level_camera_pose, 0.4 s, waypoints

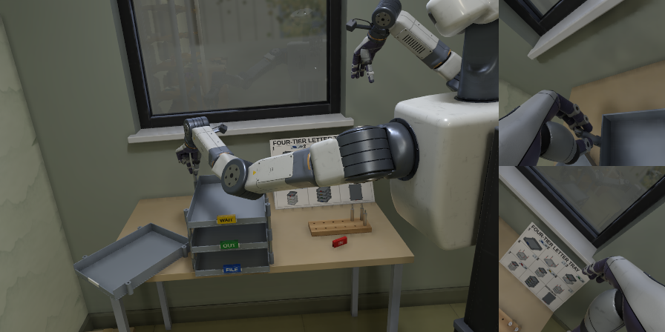R 363 208 1285, 0 100 0, -20 0 98, 96, tips 15 -12 123, 21 106 124, 4 106 125, -13 107 122, -28 104 102. L -241 500 1288, -4 100 6, 49 7 -87, 5, tips 15 -36 125, 24 -56 125, 5 -56 125, -10 -42 56, -22 -42 51. Base. Camera 761, -3 36 93, 100 8 0
R591552571500600500480500598096t500500500i500500500m500500500r500500500l500500500 L440625572496600506549507413005t500500500i500500500m500500500r500500500l500500500 B500500500

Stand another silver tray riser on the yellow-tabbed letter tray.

L440623572496600506549507413025t500509500i500489500m501490500r500501504l500501503
